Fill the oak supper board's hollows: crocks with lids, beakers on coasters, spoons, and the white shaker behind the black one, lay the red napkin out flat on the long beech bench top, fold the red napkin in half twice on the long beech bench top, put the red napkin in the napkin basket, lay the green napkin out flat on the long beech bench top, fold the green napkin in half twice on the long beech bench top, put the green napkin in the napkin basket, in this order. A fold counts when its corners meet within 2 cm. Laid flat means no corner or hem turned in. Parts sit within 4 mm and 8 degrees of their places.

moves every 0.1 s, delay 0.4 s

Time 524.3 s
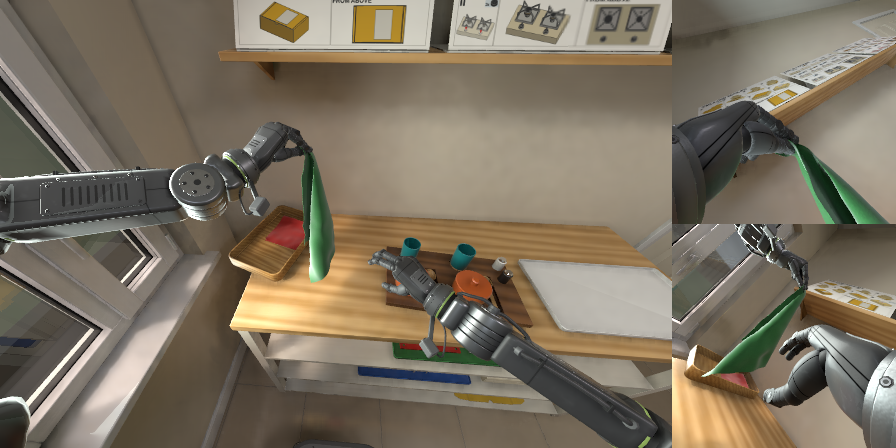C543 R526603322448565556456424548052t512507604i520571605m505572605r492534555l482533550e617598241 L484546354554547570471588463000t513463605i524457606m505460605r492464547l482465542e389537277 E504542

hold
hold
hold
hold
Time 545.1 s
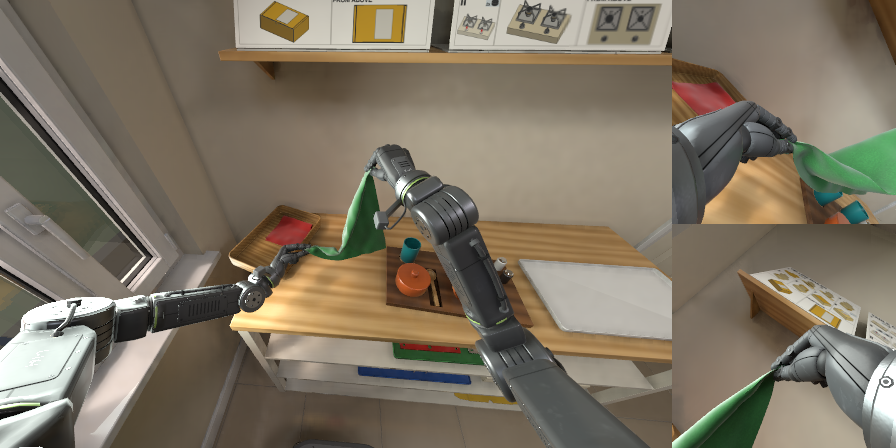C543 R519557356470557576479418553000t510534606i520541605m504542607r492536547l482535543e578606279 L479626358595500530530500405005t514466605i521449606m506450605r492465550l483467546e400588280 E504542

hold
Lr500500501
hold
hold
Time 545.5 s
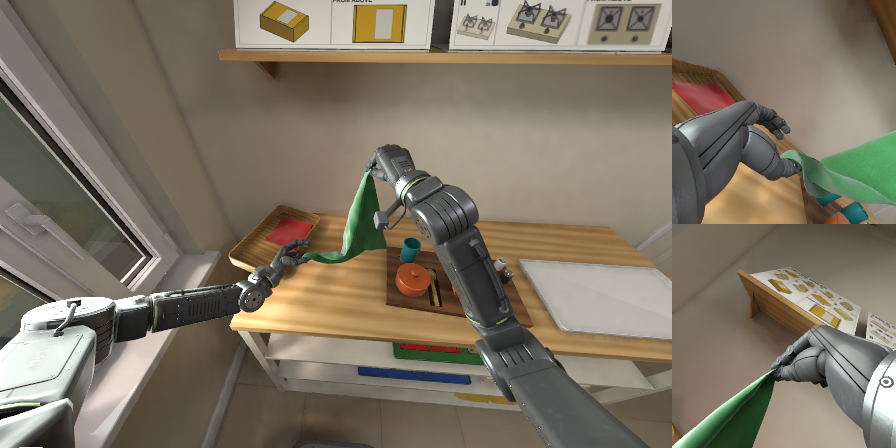C543 R519557356470558576479418553000t510534606i520541605m504542607r492536547l482535543e578606279 L479626358595500530530500405040t513487604i520434605m505434605r492466554l482467549e400588280 E504542

hold
hold
hold
hold
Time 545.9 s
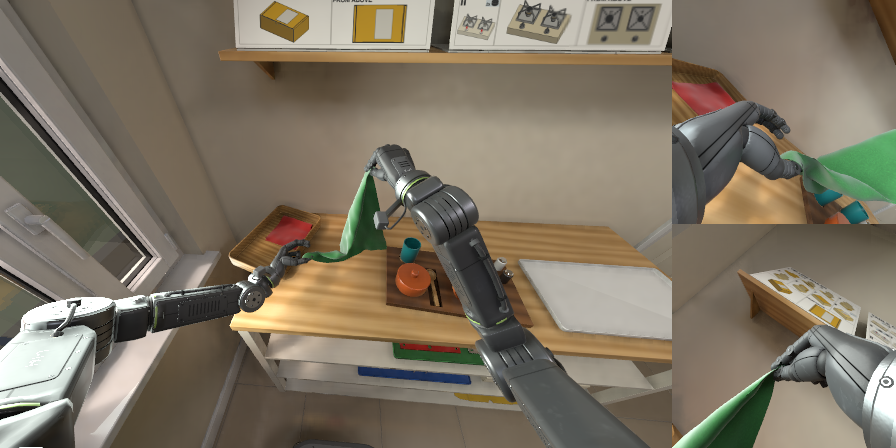C543 R519557356470557576479418553000t510534606i520541605m504542607r492536547l482535543e578606279 L479626358595500530530500405040t513487604i520434605m506434605r492466555l482467550e400588280 E504542

hold
hold
hold
L499500499
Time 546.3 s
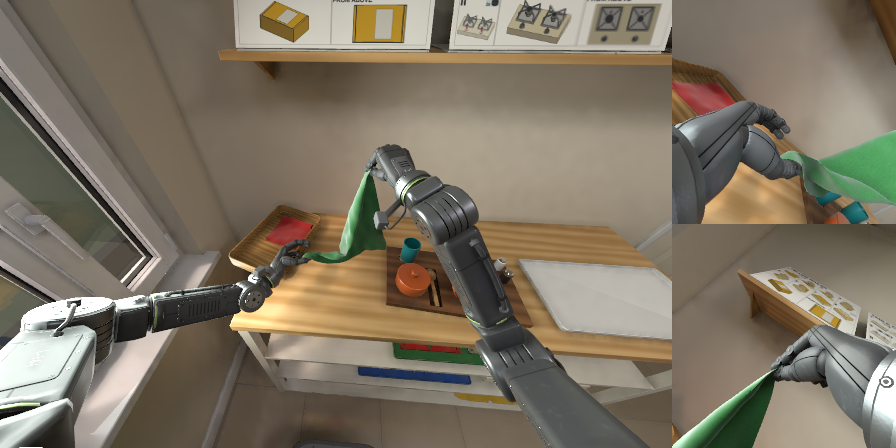C543 R519557356470557576479418553000t510534606i520541605m504542607r492536547l482535543e578606279 L479626358595500530530500405040t513487604i520434605m506434605r492466555l482467550e400588280 E504542

L497500498500500501500
L495501498
L494501497499500502500
L494501497499500502500
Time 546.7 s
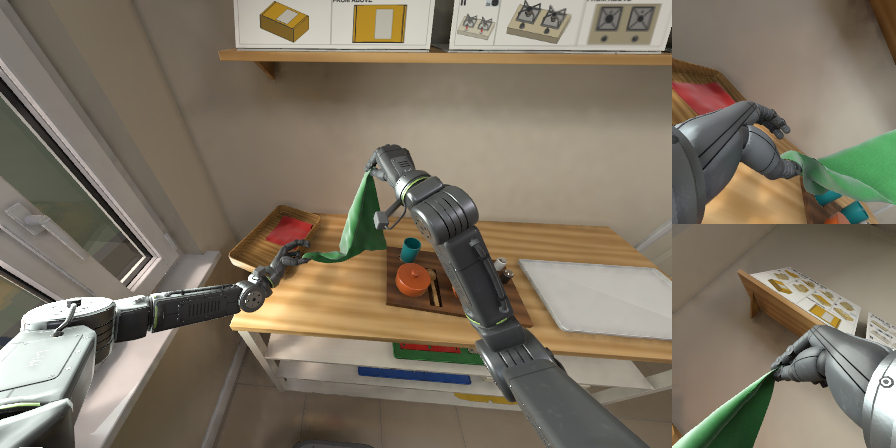C543 R519557356470557576479418553000t510534606i520541605m504542607r492536547l482535543e578606279 L479626358595500530530500405040t513487604i520434605m506434605r492466555l482467550e400588280 E504542

L493501496499500503500
L493502496
L493502496500500502500
L494502497500500502500
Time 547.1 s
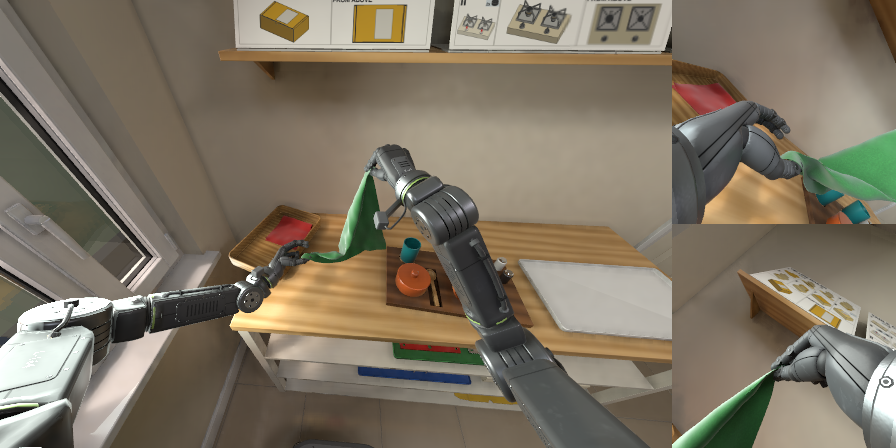C543 R519557356470557576479418553000t510534606i520541605m504542607r492536547l482535543e578606279 L478627357595502530530500405040t513487604i520434605m506434605r492466555l482467550e399587279 E504542

L494501497499500502500t500501500i500499500m500499500
L494501497499500503500
L493501496
L493501496500500503500
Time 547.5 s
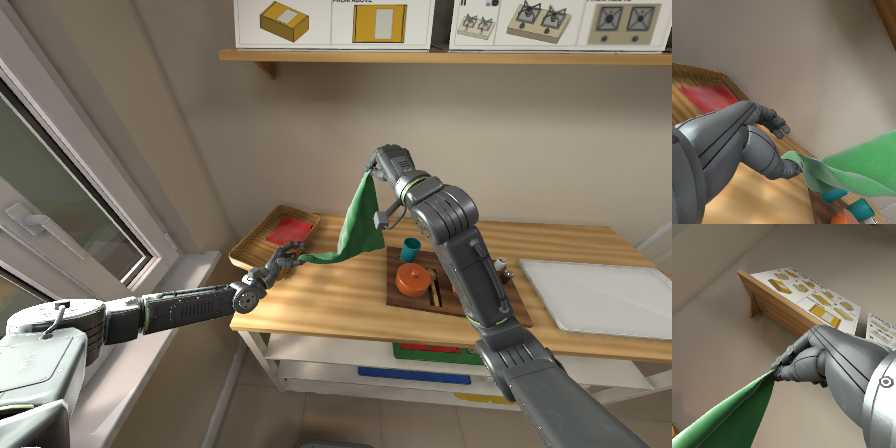C543 R519557356470557576479418553000t510534606i520541605m504542607r492536547l482535543e578606279 L475628357595504530530500405040t513487604i520434605m506434605r492466555l482467550e398586278 E504542

L494502496
L494502497499500503500
L494502497
L493501497499500502500
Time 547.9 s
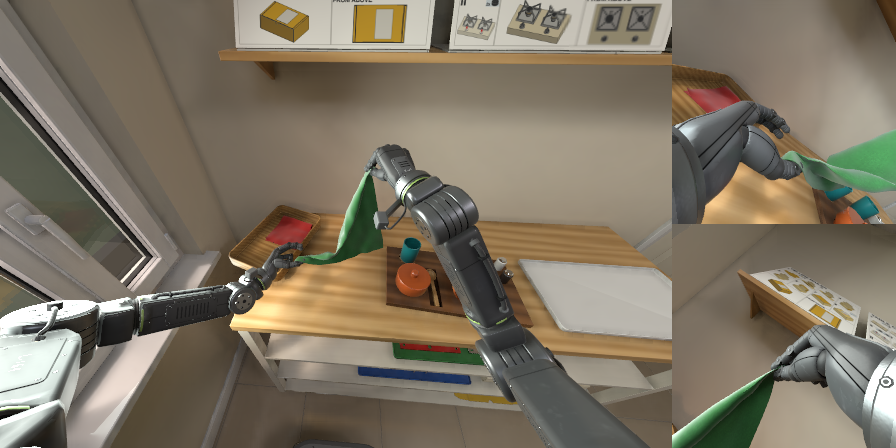C543 R519557356470557576479418553000t510534606i520541605m504542607r492536547l482535543e578606279 L473628356595507530530500405042t513488604i520433605m506433605r492466555l482467550e396585277 E504542

L493501497500500502500
L494501497500500502500e497494501
L494501497500500503500e497494501
L494501497
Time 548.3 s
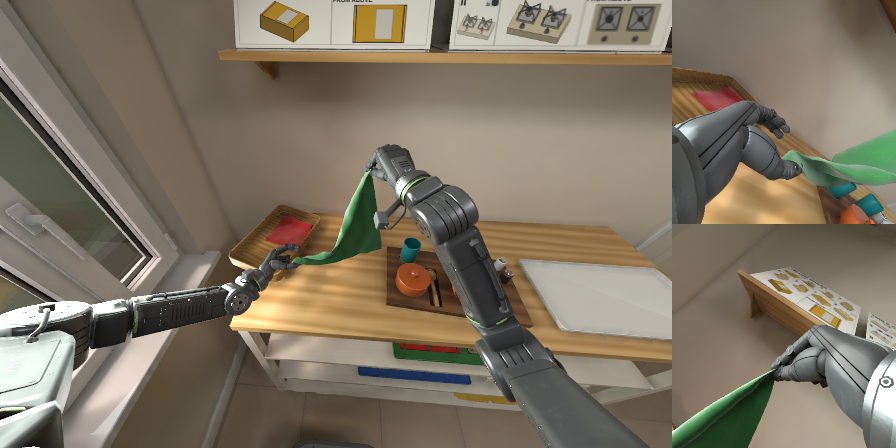C543 R519557356470557576479418553000t510534606i520541605m504542607r492536547l482535543e578606279 L471629355595510530530500405042t513488604i520433605m506433605r492466555l482467550e395585276 E504542

L493501497499500503500
L493502497
L493501497499501502500t500501500i500499500m500499500
L494502497499501502500
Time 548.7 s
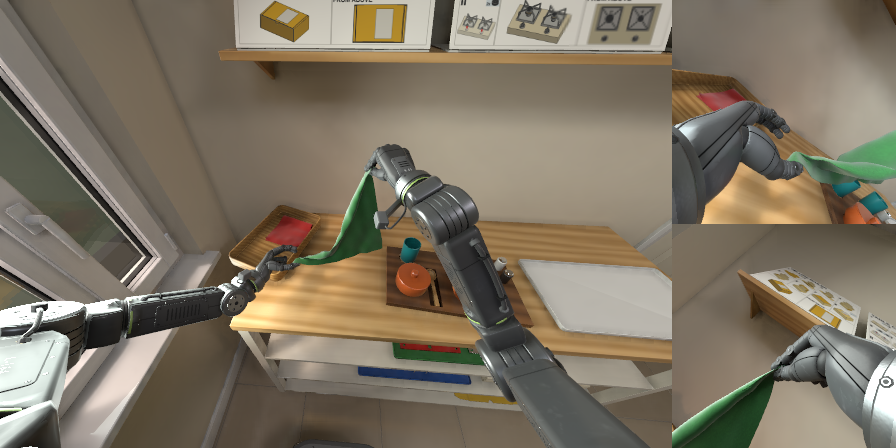C543 R519557356470558576479418553000t510534606i520541605m504542607r492536547l482535543e578606279 L469630355595512530530500405042t513488604i520433605m506433605r492466555l482467550e394583275 E504542

L494501497499500503500
L493502497
L493501497500500503500
L493501497
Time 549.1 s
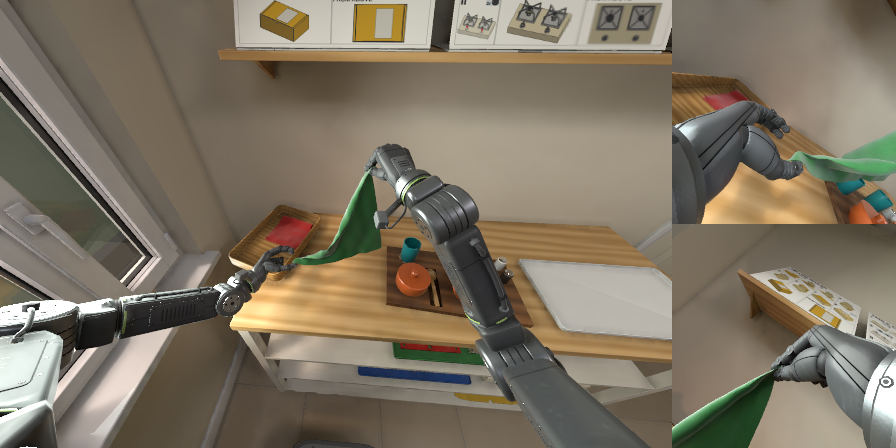C543 R519557356470557576479418553000t510534606i520541605m504542607r492536547l482535543e578606280 L466631354595514529530500404043t513488604i520433605m506433605r492466555l482467550e393582275 E504542

L494501497500500502500
L494501498499500502500
L494501497499500503500
L495501498
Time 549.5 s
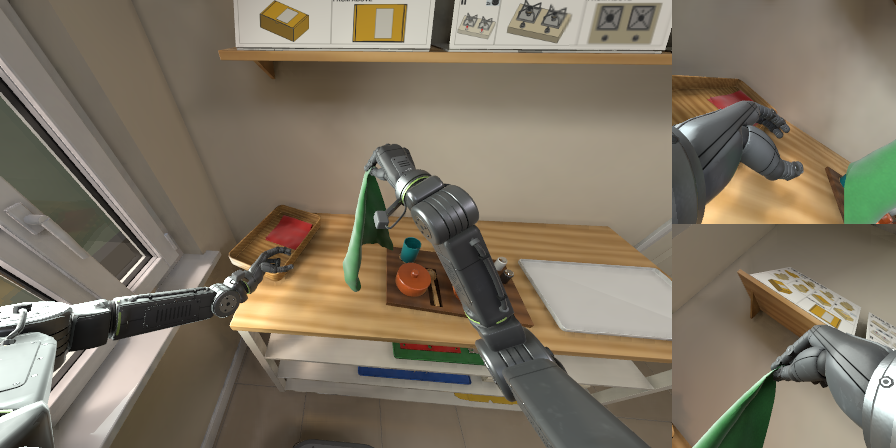C543 R519557356470557576479418553000t510534606i520541605m504542607r492536547l482535543e578606279 L464631353594517529530500404044t513489604i520433605m506432605r492466555l482467550e392581273 E504542

hold
hold
hold
hold
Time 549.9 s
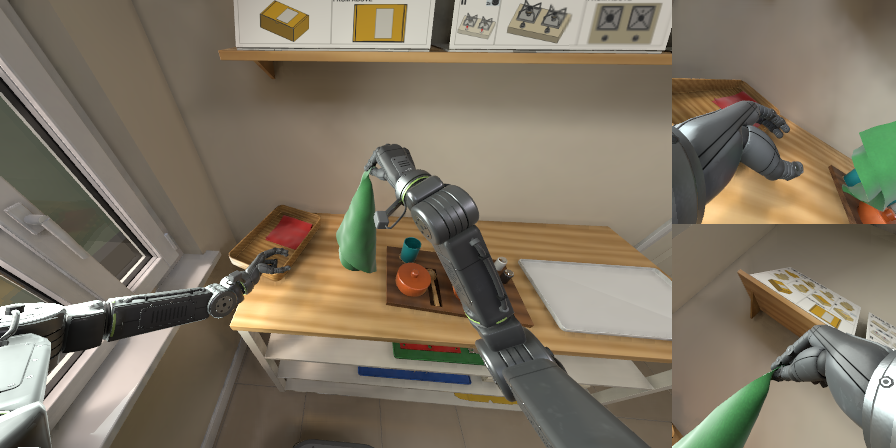C543 R519557356470558576479418553000t510534606i520541605m504542607r492536547l482535543e578606279 L462632353594520529529500404044t513489604i520433605m506432605r492466555l482467550e391580272 E504542

hold
hold
hold
hold
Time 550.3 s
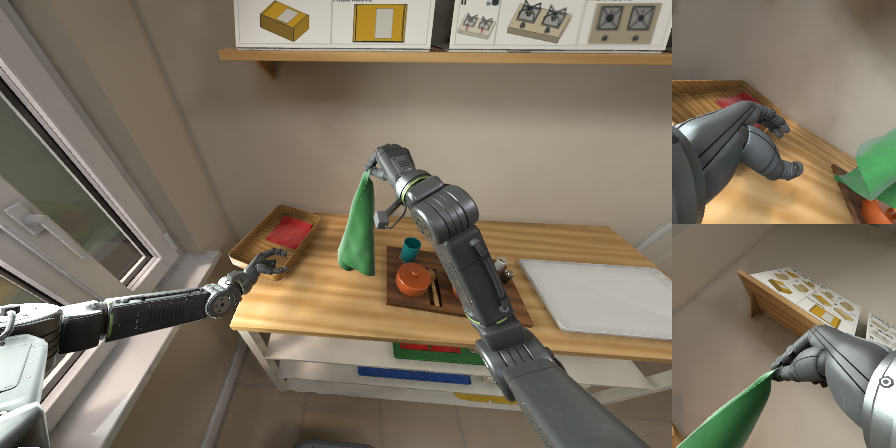C543 R519557356470558576479418553000t510534606i520541605m504542607r492536547l482535543e578606279 L461632353594521529529500404044t513489604i520433605m506432605r492466555l482467550e391580272 E504542

hold
hold
hold
hold
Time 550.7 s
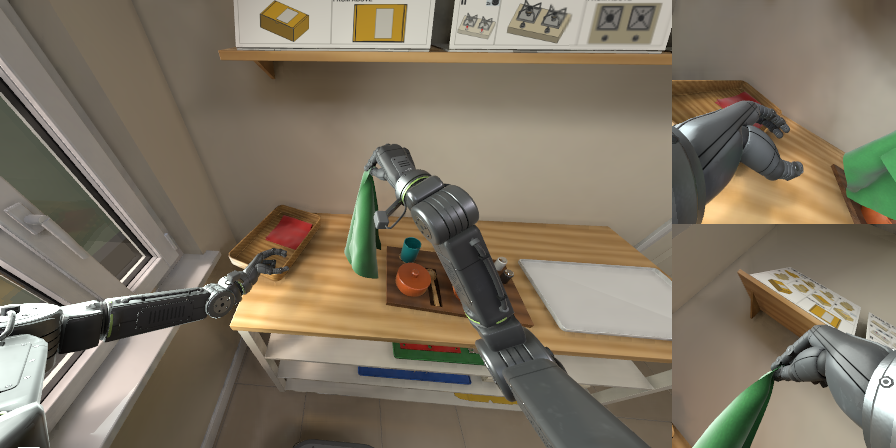C543 R519557356470558576479418553000t510534606i520541605m504542607r492536547l482535543e578606279 L461632353594521529529500404044t513489604i520433605m506432605r492466555l482467550e391580272 E504542

hold
hold
hold
hold
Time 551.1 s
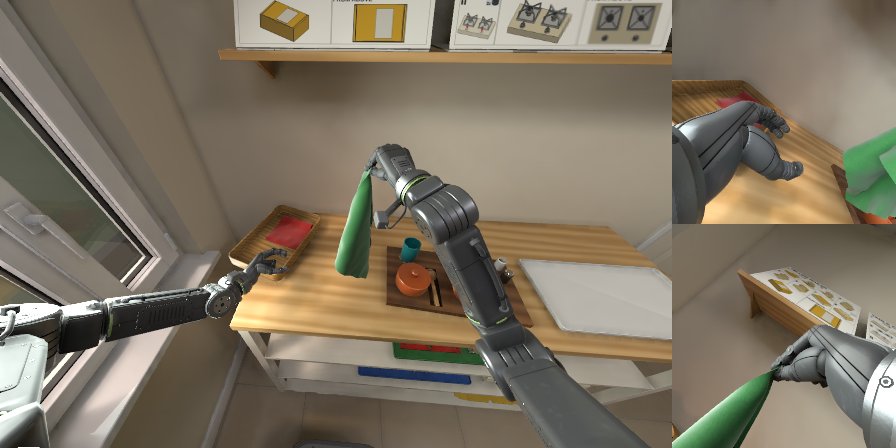C543 R519557356470558576479418553000t510534606i520541605m504542607r492536547l482535543e578606279 L461632353594521529529500404044t513489604i520433605m506432605r492466555l482467550e391580272 E504542

hold
hold
hold
hold
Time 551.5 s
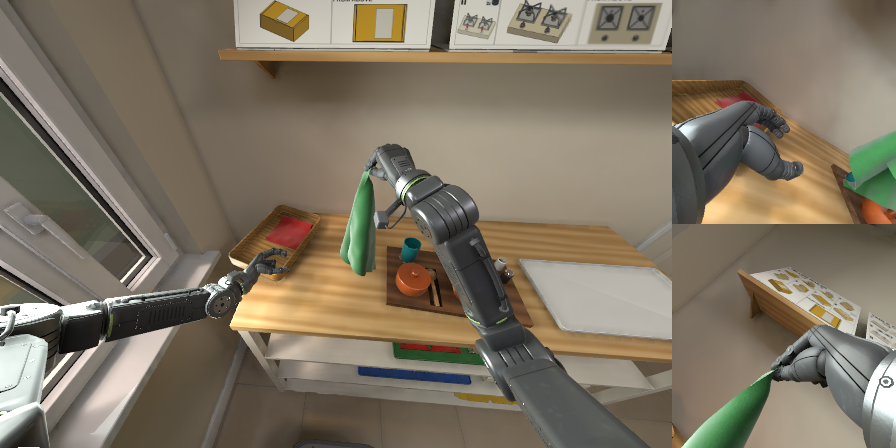C543 R519557356470558576479418553000t510534606i520541605m504542607r492536547l482535543e578606279 L461632353594521529529500404044t513489604i520433605m506432605r492466555l482467550e391580272 E504542

hold
hold
hold
hold
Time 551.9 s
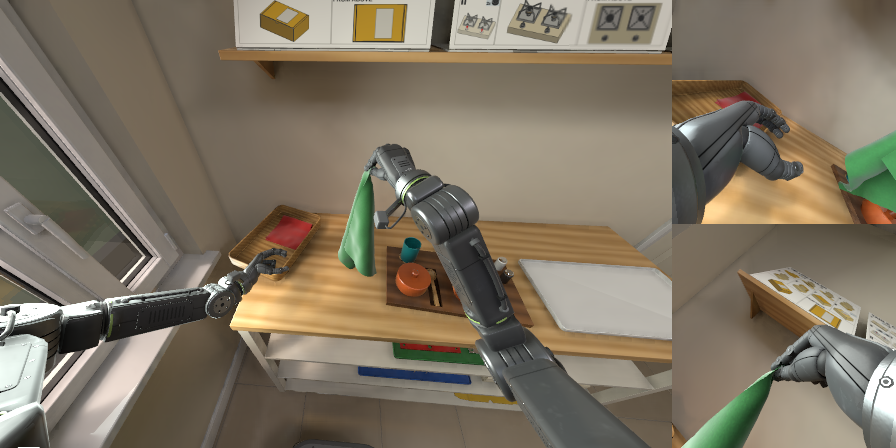C543 R519557356470558576479418553000t510534606i520541605m504542607r492536547l482535543e578606279 L461632353594521529529500404044t513489604i520433605m506432605r492466555l482467550e391580272 E504542

hold
hold
hold
hold
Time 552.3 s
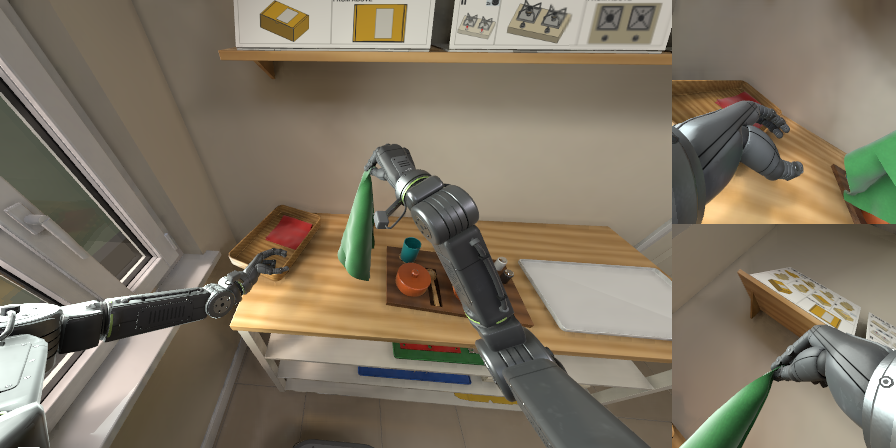C543 R519557356470558576479418553000t510534606i520541605m504542607r492536547l482535543e578606280 L461632353594521529529500404044t513489604i520433605m506432605r492466555l482467550e391580272 E504542

hold
hold
hold
hold
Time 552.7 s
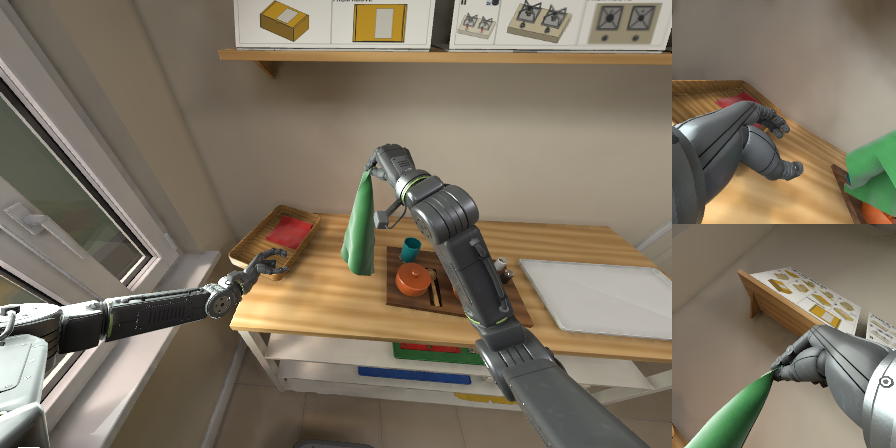C543 R519557356470558576479418553000t510534606i520541605m504542607r492536547l482535543e578606279 L461632353594521529529500404044t513489604i520433605m506432605r492466555l482467550e391580272 E504542

hold
hold
hold
hold
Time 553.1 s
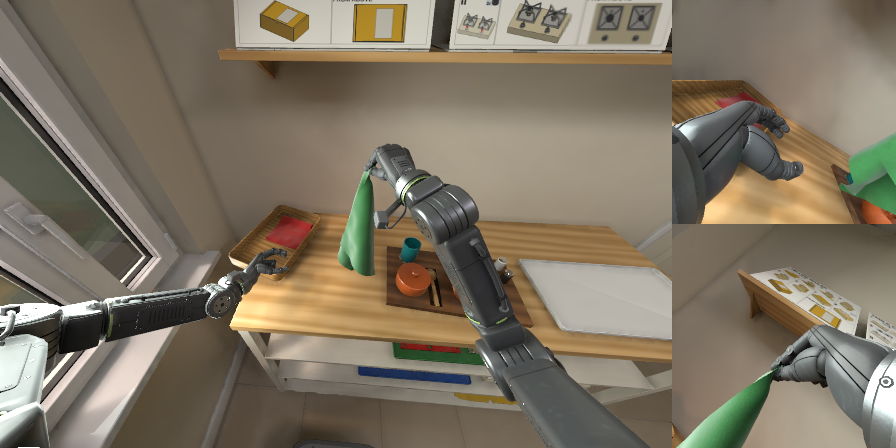C543 R519557356470558576479418553000t510534606i520541605m504542607r492536547l482535543e578606279 L461632353594521529529500404044t513489604i520433605m506432605r492466555l482467550e391580272 E504542

hold
hold
hold
hold
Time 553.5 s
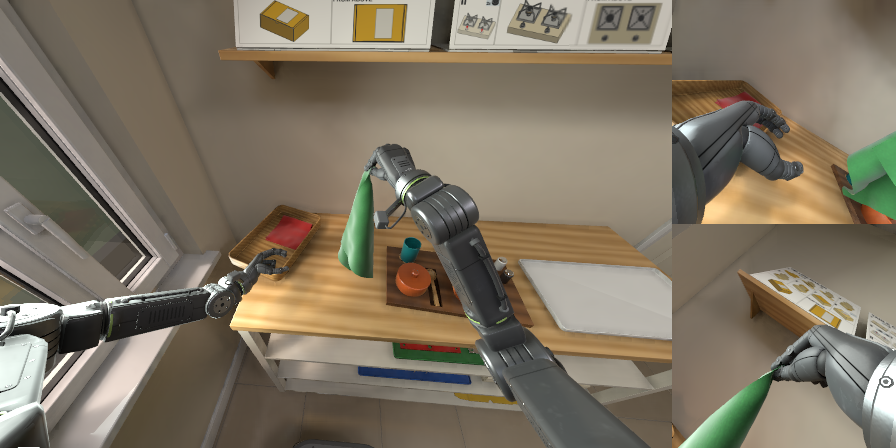C543 R519557356470558576479418553000t510534606i520541605m504542607r492536547l482535543e578606280 L461632353594521529529500404044t513489604i520433605m506432605r492466555l482467550e391580272 E504542

hold
hold
hold
hold
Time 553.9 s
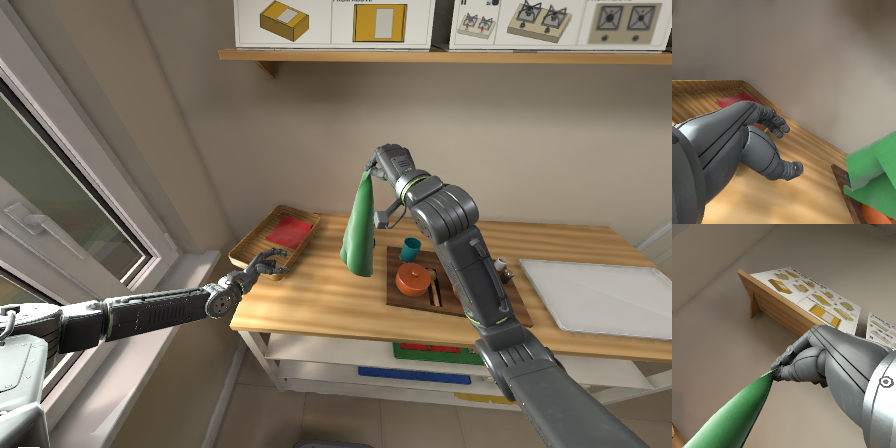C543 R519557356470558576479418553000t510534606i520541605m504542607r492536547l482535543e578606279 L461632353594521529529500404044t513489604i520433605m506432605r492466555l482467550e391580272 E504542

hold
hold
hold
hold
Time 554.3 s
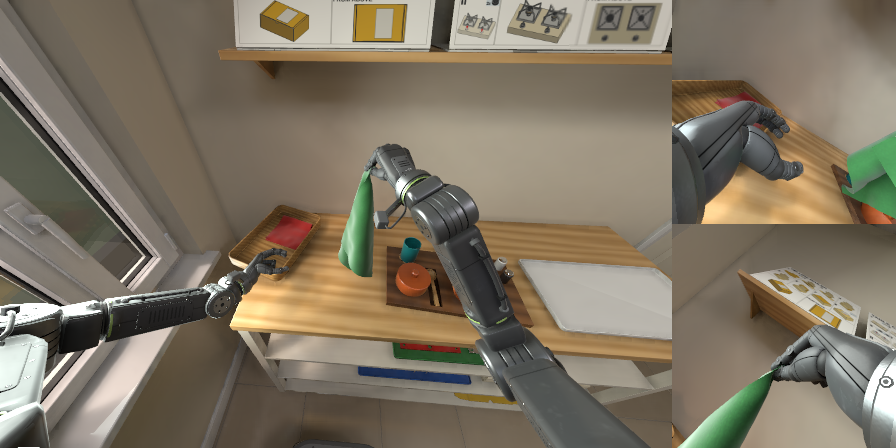C543 R519557356470558576479418553000t510534606i520541605m504542607r492536547l482535543e578606280 L461632353594521529529500404044t513489604i520433605m506432605r492466555l482467550e391580272 E504542

hold
hold
hold
hold
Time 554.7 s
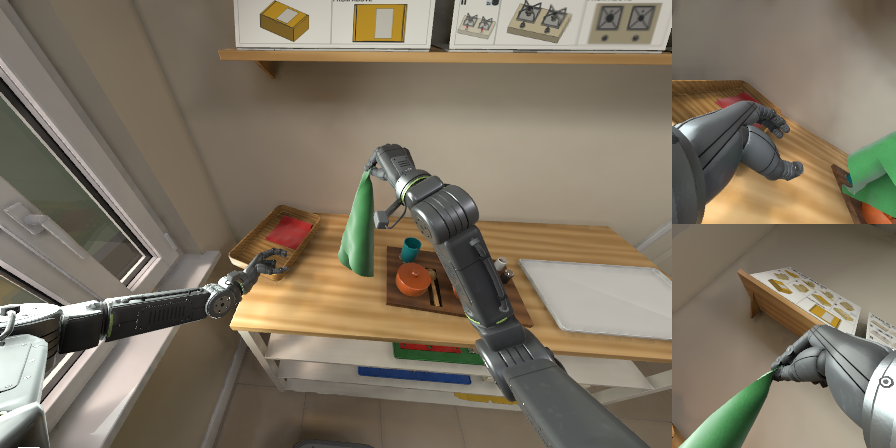C543 R519557356470558576479418553000t510534606i520541605m504542607r492536547l482535543e578606279 L461632353594521529529500404044t513489604i520433605m506432605r492466555l482467550e391580272 E504542

hold
hold
hold
hold
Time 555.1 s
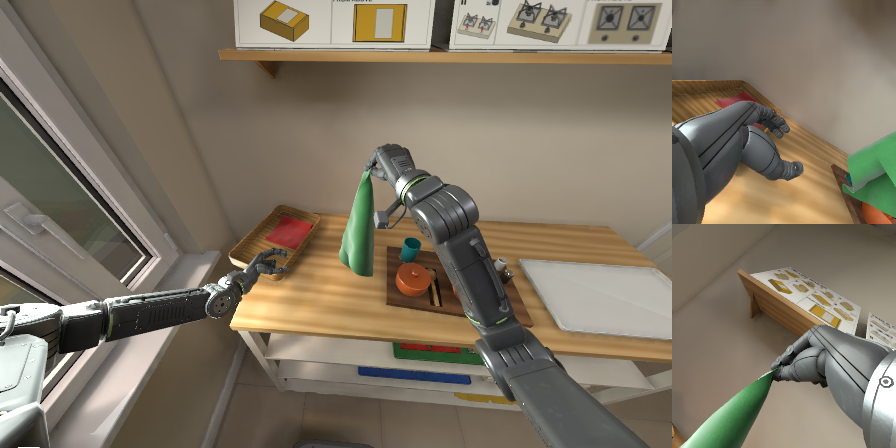C543 R519557356470558576479418553000t510534606i520541605m504542607r492536547l482535543e578606279 L461632353594521529529500404044t513489604i520433605m506432605r492466555l482467550e391580272 E504542

hold
hold
hold
hold
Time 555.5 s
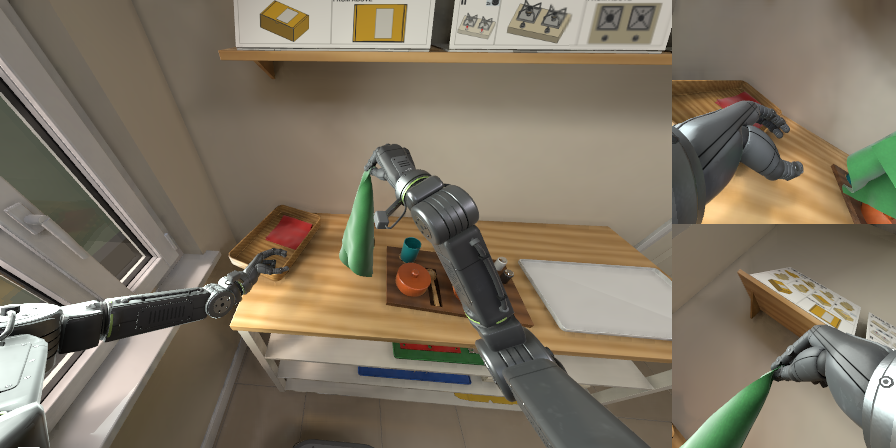C543 R519557356470558576479418553000t510534606i520541605m504542607r492536547l482535543e578606279 L461632353594521529529500404044t513489604i520433605m506432605r492466555l482467550e391580272 E504542

hold
hold
hold
hold
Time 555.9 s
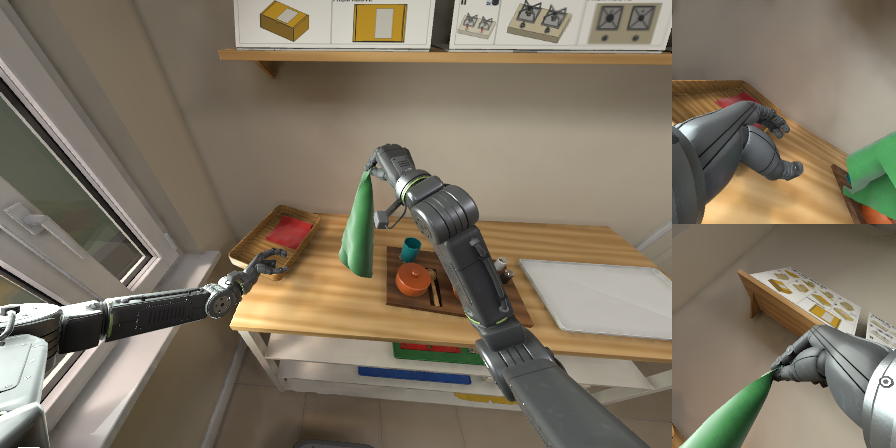C543 R519557356470558576479418553000t510534606i520541605m504542607r492536547l482535543e578606279 L461632353594521529529500404044t513489604i520433605m506432605r492466555l482467550e391580272 E504542

hold
hold
hold
R500499498500497500500 L501498498500501500500
R499499498500494500500 L502496498500502500500i500501500m500501500
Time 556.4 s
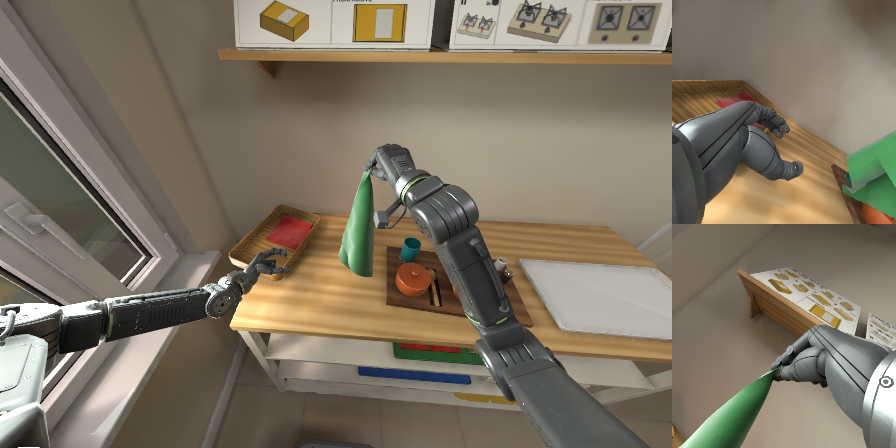C543 R519557356470558576479418553000t510534606i520541605m504542607r492536547l482535543e578606279 L461632353594521529529500404044t513489604i520433605m506432605r492466555l482467550e391580272 E504542

R498499498500490500500 L503494497500504500500
R497499498500486500500 L503492497500506500500t500499500i500500501
R496499498500482500500 L503491497500507499500i500501500
R495499498500480501500 L503490498500508499500i500501500
R496499498500479501500 L503490498500508500500t500495500i500503500m500503500l500500499
R496499498500479501500 L504490498500508500500t500499500i500501500m500502500l500499500
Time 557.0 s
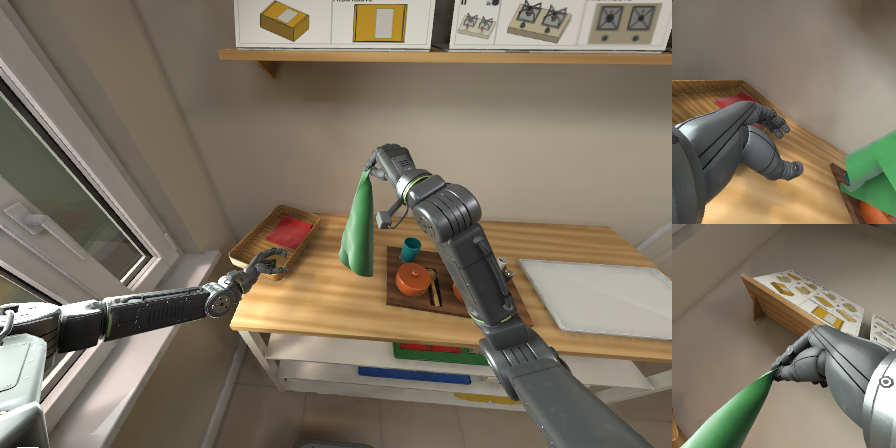C543 R518557356465558574475418552000t510534606i520541605m504542607r492536547l482535543e582604280 L462631352594521526527500404043t513489604i520433605m506433605r492466555l482467550e390579273 E504542

R496500498500479501500 L504490497500508500500t500496500i500502500m500502500l500500499
R495499498500479501500 L504489497500508499500t500501500i500501500l500500501
R495499498500479500500 L504490497500509499500i501500500
R496498499500479500500 L504490498501509500500t500501500i500500499
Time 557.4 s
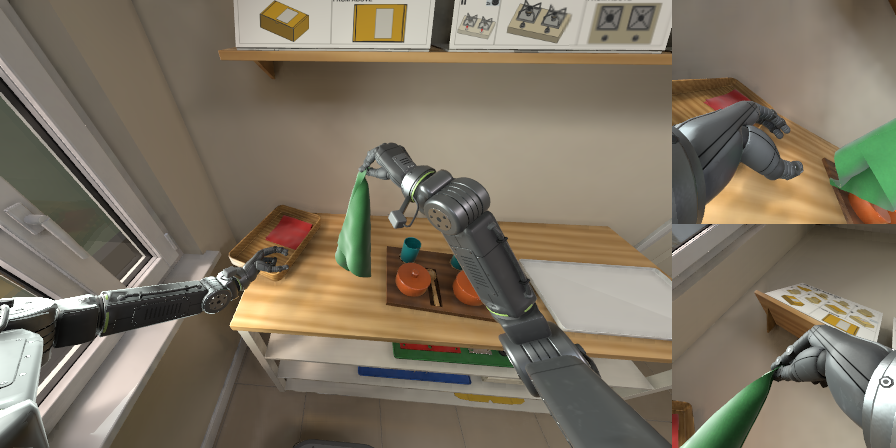C543 R516557356450558565465418546000t510534606i520541605m504542607r492536547l482535543e590598280 L462629352596520519519500402039t513486604i520435605m506435605r492466555l482467550e390576274 E504542

R496498500500479500500 L504489498501509500500i499500500
R495498500500479501500 L504489498500508500500i499500500
R494498499500479501500 L505489498500508499500t500495499i500502500m500502499l500500499
R493498498500479501500 L505490498500508499500t500498500i500501500m500501500
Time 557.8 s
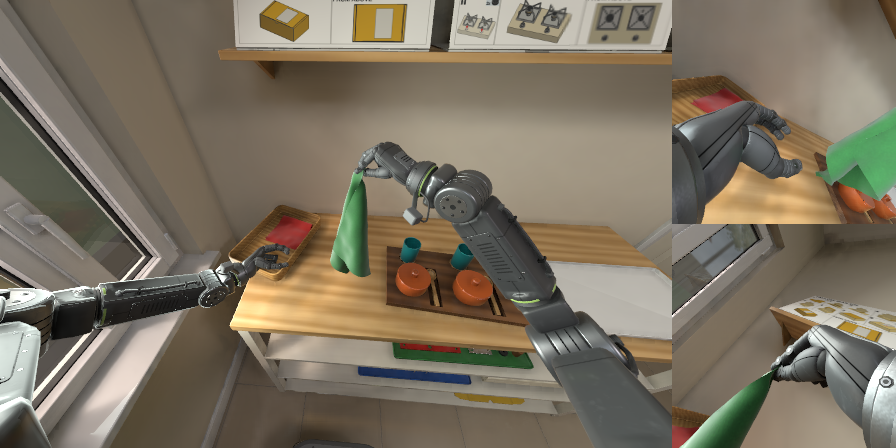C543 R513557355437558552455419537000t510534606i520541605m504542607r492536547l482535543e597590281 L464626351598519510510500401038t513486604i520436605m506436605r492466555l482467550e390573276 E504542

R493498498500479501500 L504490498500509500500t500496500i500502500m500502500
R493498498500479501500 L504490498500509500500t500500501i500501500m500501500
R494498498501479501500 L504490497500508500500t500497500i500502500m500501500
R494498498501479500500 L504490497500508500500t500501500i500499500m500499500
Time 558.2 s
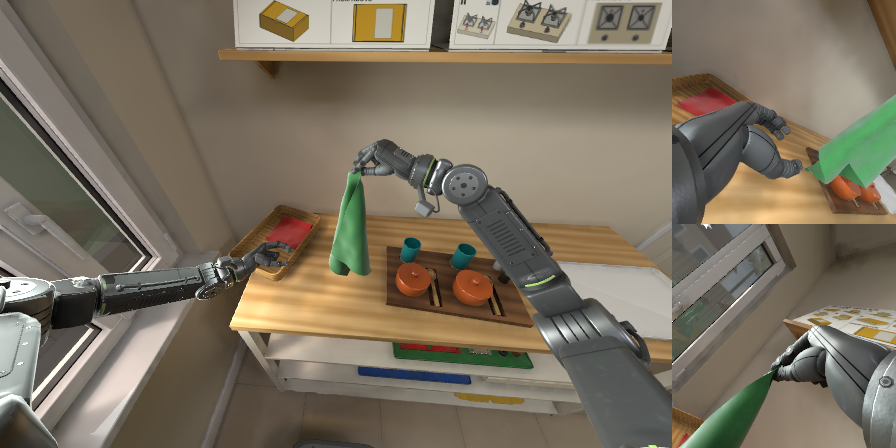C543 R511557355427558536448419526000t510534606i520540605m504542607r492536547l482535543e594588285 L465623350598519501501500400034t513484604i520437605m506437605r492466555l482467550e391570278 E504542

R493498498501479500500 L504490497500508500500i501500500m500500501
R493499497500479500500 L504490498500509500500t500501500i500499500m500499500
R493499498500480500500e476482518 L504490498500509499500i500501500m500501500
R494499498500481500500e477480517 L504490498500508499500
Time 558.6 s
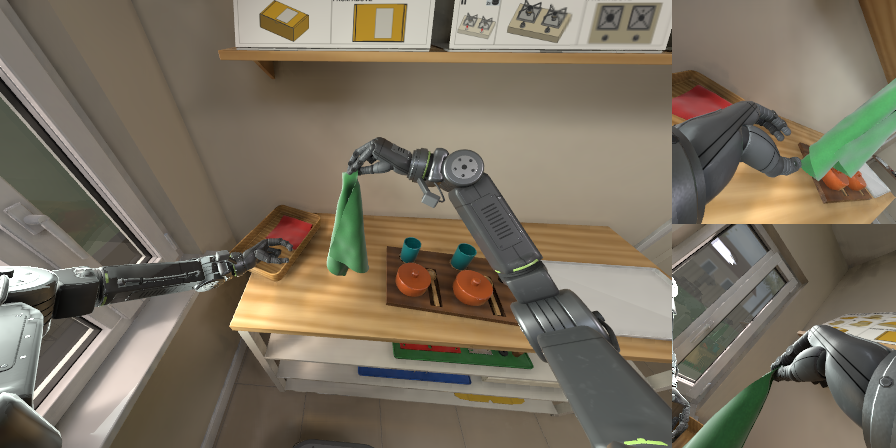C543 R509557354420557519444418514000t510534606i520540605m504542607r492536547l482535543e587588289 L466620350598518492492500400031t513482604i520438605m506438605r492466555l482467550e392567280 E504542

R495499498500484500500e481480515 L504492497500506500500t500496500m500502500
R496499498500487500500e486483512 L504493498500505500500t500499500m500501500
Re492488508
hold
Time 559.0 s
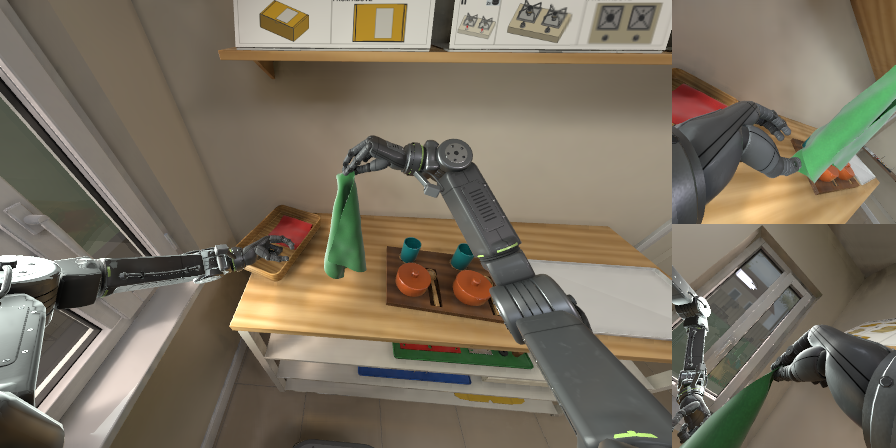C543 R506557353418557501443418501000t510534606i520540605m504542607r492536547l482535543e579583294 L467617349597518483483500401032t513483604i520438605m506438605r492466555l482467550e393565282 E504542

L501497499t500501500
R501499498
hold
hold
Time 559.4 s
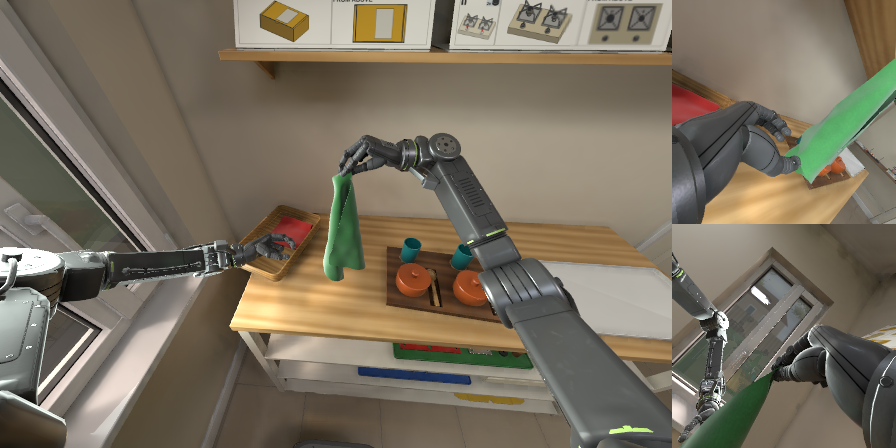C543 R505557353419557490443418493000t510534606i520540605m504542607r492536547l482535543e576579297 L468615349596518478478500402030t513482604i520439605m506439605r492466555l482467550e394563283 E504542

hold
hold
hold
hold
